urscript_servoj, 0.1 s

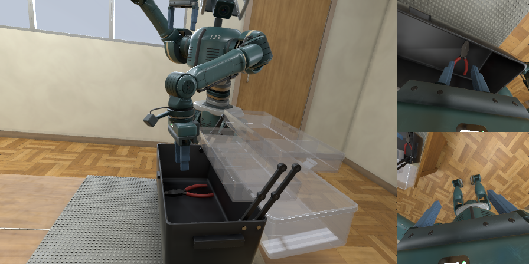R joints 132 13 -82 97 -47 100 -89, 288 12 505, 0 0 -100, 0 -100 0, 110. L joints 90 31 -120 47 -71 74 -17, 585 339 122, -9 6 -99, -51 -86 0, 40. Torso joints 416. Camera 1053 739 401, -76 -58 -29, -63 77 11
servoj([2.2983, 0.2351, -1.4327, 1.6951, -0.8182, 1.7442, -1.5610]) # right
rq_move(0) # right
servoj([1.5726, 0.5330, -2.0942, 0.8276, -1.2336, 1.3002, -0.2990]) # left
rq_move(162) # left
set_torso([0.416])

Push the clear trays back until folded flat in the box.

servoj([1.6511, 0.5429, -2.1270, 0.8558, -1.1953, 1.3444, -0.2651]) # left
